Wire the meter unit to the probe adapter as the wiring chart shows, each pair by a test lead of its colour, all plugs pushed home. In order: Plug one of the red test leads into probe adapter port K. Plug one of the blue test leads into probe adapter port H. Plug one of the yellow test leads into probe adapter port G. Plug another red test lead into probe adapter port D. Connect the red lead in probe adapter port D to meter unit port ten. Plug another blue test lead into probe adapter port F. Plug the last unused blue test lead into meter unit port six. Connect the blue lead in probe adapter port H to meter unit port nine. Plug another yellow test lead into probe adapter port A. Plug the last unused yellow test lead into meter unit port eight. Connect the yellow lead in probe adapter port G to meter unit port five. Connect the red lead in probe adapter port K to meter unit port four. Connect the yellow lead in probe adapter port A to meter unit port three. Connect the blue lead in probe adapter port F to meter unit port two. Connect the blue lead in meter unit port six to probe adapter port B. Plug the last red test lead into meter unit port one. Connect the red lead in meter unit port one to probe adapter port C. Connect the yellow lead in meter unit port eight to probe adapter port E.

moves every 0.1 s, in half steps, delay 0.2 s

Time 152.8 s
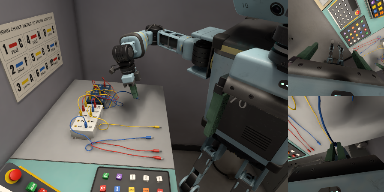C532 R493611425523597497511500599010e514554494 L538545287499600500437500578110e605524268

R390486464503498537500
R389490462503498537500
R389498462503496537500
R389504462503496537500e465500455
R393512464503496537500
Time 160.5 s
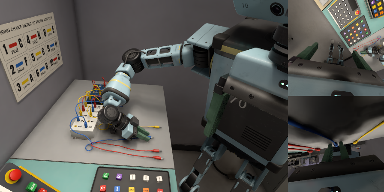C532 R516645394581558504495500600022e493578457 L538545287499600500437500578110e605524268

hold
hold
hold
hold
hold
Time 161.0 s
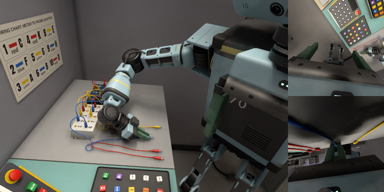C532 R516645394581558504495500600011e493578457 L538545287499600500437500578110e605524268

R500476503500502511500
R494448506500504520500
R483422512499506530500
R473412522501506534500
R460412533501508537500
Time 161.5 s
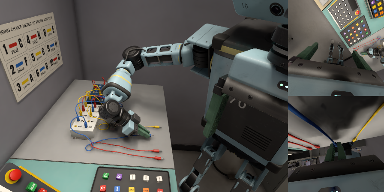C532 R515638395575566502497500600011e494571464 L538545287499600500437500578110e605524268

R448420542501508537500
R437430551501508537500
R427440558502508538500
R419448564503508537500
R415456568505508535500
